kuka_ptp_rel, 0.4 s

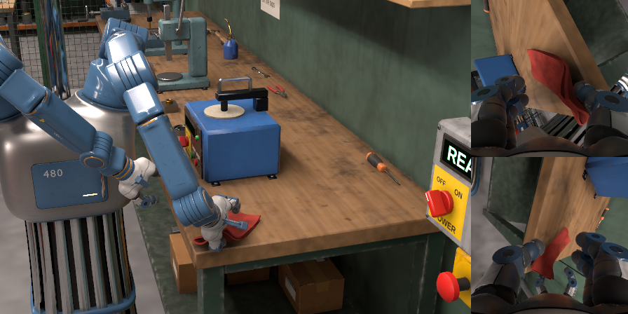R joints -8 79 22 114 -45 -5 -49, 251 212 956, -24 66 -71, -24 66 71, 39, tips 0 -18 116, 15 44 118, -15 44 118. L joints -7 87 -43 73 -11 64 145, 387 355 912, -62 48 -62, 48 -39 -79, 63, tips 0 44 116, 15 -42 117, -15 -42 117. Torso joints 363. Camera 1710 8 1682, -88 25 -40, 27 96 0

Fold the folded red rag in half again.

L: PTP_REL {A1 -0.95, A2 0.85, A3 -0.89, A4 0.25, A5 1.41, A6 -0.55, A7 4.24}
L: GRIP(53.2)
L: SET_thumb({thumb_x 0.0, thumb_y -5.2, thumb_z 0.0})
L: SET_index({index_x 0.0, index_y 5.4, index_z 0.0})
L: SET_middle({middle_x 0.0, middle_y 5.3, middle_z 0.0})
